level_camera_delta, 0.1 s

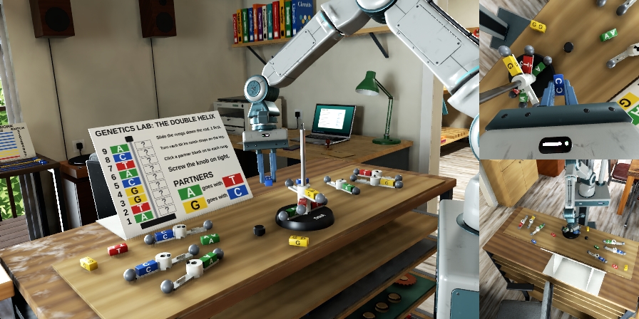R 55 280 1003, 1 97 -25, -100 0 -3, 17. Camera 401, -1 22 98, 100 6 0

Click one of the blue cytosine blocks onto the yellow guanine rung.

R545491523500472500483
